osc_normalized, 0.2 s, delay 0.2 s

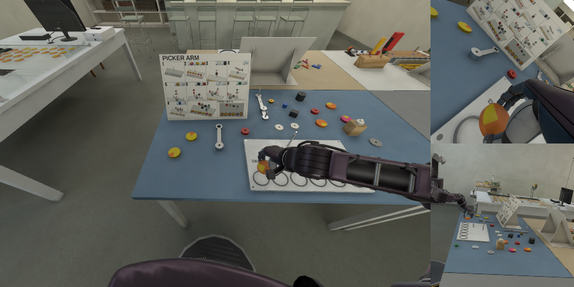R 411 -111 76, 0 1 -100, 93 36 0, 45, tips 13 9 105, 20 67 105, 6 67 105, -8 34 48, -18 34 44. Base. Camera 126 12 514, 62 12 -78, 19 -98 0

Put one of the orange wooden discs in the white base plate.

[0.014, -0.179, -0.017, -0.001, -0.008, -0.352, 0.26, 0.000, 0.000, 0.000, 0.000, 0.000, 0.000, 0.000, 0.000, 0.000, 0.000, 0.000, 0.000, 0.000, 0.000, 0.000, 0.000, 0.000, 0.000]
